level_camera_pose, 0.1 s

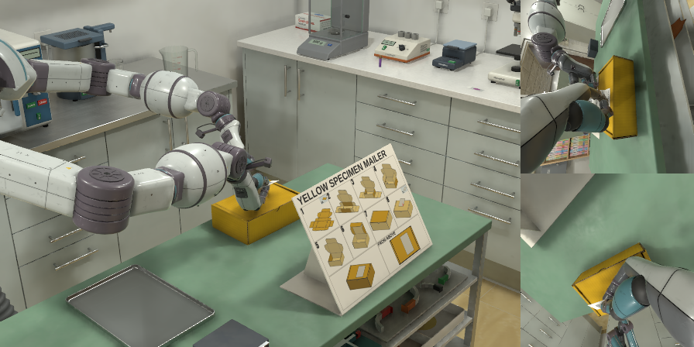R -11 899 1843, 36 20 91, -7 98 -19, 0, tips 22 50 152, 25 67 154, 8 55 82. L -32 924 1980, 67 74 -1, 2 0 100, 0, tips 44 -96 117, 39 -137 150, 7 -50 80. Base. Camera 1905, -1 42 91, 100 2 0
R497725711536520591493598481000t500500500i500500500m500500500 L492731745567574499502500600000t500500500i500500500m500500500 B500500500

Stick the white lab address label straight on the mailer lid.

R497724711536520591493598481000t501503499i500497499m500500499 L492732745567574499502500600000t501500500i501500500
